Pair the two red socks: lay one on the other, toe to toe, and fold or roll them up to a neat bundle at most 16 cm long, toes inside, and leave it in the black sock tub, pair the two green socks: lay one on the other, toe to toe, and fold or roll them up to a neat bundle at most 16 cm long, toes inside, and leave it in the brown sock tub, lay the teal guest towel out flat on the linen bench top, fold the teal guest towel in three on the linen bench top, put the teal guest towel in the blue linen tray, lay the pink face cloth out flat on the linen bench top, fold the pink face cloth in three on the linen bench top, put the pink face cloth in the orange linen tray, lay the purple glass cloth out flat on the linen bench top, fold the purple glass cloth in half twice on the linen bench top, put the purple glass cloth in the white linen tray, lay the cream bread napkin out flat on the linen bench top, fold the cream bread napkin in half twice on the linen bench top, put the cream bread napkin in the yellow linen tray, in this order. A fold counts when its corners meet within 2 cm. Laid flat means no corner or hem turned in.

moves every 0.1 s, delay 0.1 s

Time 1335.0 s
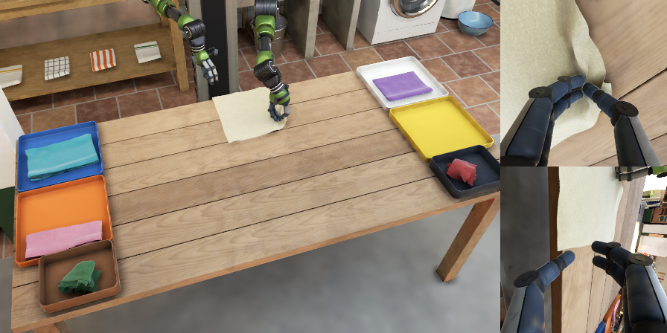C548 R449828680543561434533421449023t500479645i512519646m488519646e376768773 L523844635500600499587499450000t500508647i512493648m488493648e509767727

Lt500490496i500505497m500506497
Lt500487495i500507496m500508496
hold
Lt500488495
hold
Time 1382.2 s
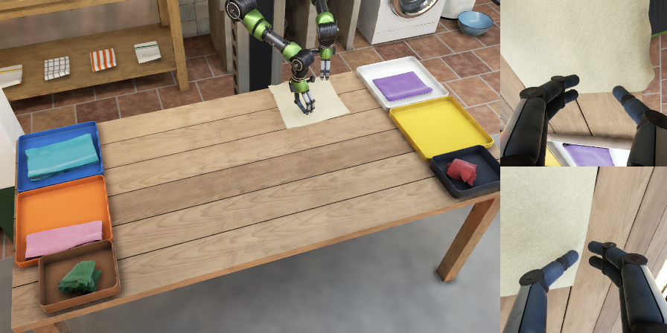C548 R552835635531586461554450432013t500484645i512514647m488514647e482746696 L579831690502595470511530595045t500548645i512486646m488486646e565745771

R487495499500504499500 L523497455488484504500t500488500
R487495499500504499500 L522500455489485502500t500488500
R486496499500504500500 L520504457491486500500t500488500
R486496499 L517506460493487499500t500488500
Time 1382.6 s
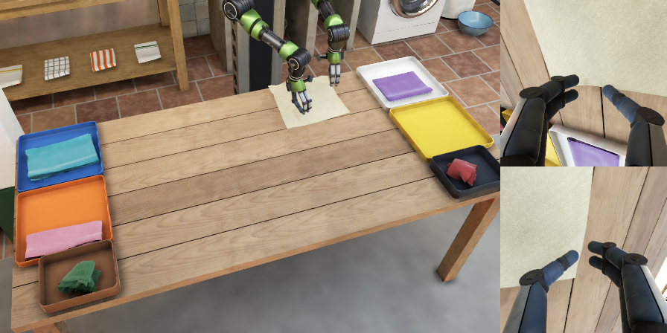C548 R549833635530586459551450430013t500484645i512514647m488514647e479747698 L587829675504590457493543590030t500533646i512485646m488486646e564747763

R488497499499503500500 L514507467494489499500t500488500
R491498499 L510506475496492500500t500498499i500502499m500502499
R494499500500502500500 L506504485497495500500t500492496i500508497m500508497
Lt500497500i500499500m500500501
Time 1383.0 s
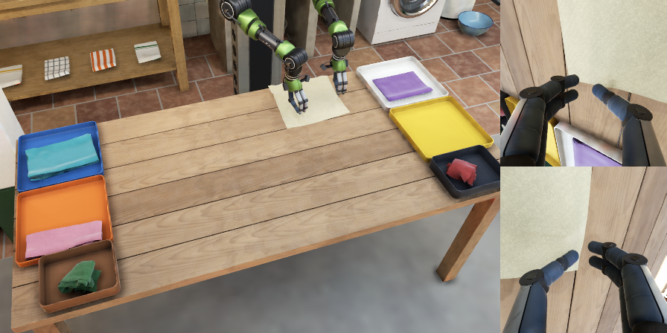C548 R545832634528586458548449429013t500484645i512514647m488514647e476747699 L592831663511587452482549585017t500520645i512486646m488486646e566748754

Lt500489497i500505498m500505498
Lt500483494i500510496m500510496
Lt500501502i500497502m500496501
Lt500506504i500494503
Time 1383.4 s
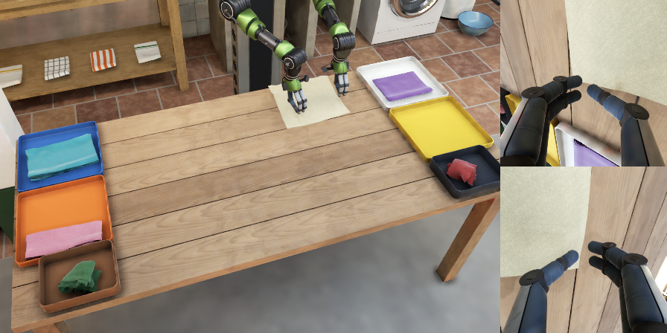C548 R544832634528586458548450428013t500484645i512514647m488514647e476747699 L593832662512586451480550584001t500510642i512492644m488492644e566748753

L499500500m500491503
R498501499 L501500495i500496501
R495502497500501500500 L503502489500499500500t500501500
R492506493500503500500 L506506482500498500500
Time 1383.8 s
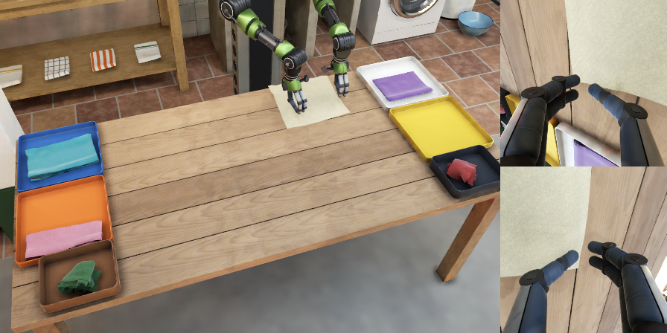C548 R544832634528586458548450428013t500484645i512514647m488514647e476747699 L593832661512586451480550584012t500516646i512486647m488486646e566749752

R490511491500504500500 L508511477
R489516489499505500500 L508517477500498500500
R489520490500505500500 L508520479500498500500
R490519491500505500500 L506519485
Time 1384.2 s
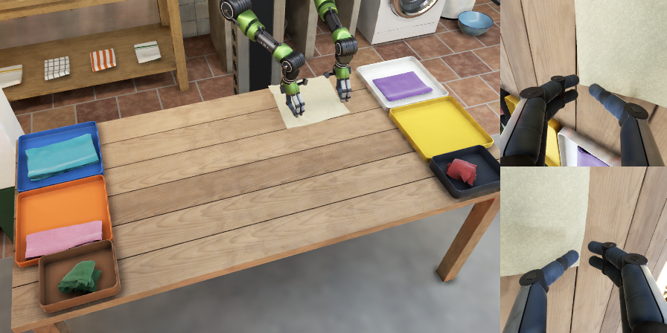C548 R541835631526587457545450426013t500484645i512514647m488514647e477747698 L596835655512586451479550584013t500516645i512485647m488485646e569749745

R493515494500504500500 L503515492
R496510497 L501510497
hold
hold
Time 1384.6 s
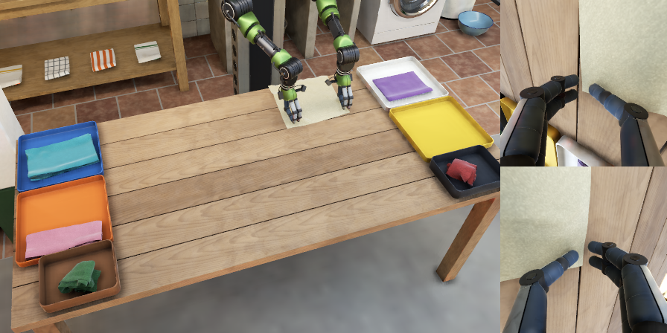C548 R539841628524587456542450424013t500484645i512514647m488514647e479746695 L597841651513586452477550583013t500516645i512485647m488485646e571749739

hold
hold
R499503501 L500503501
R499506501 L500507501
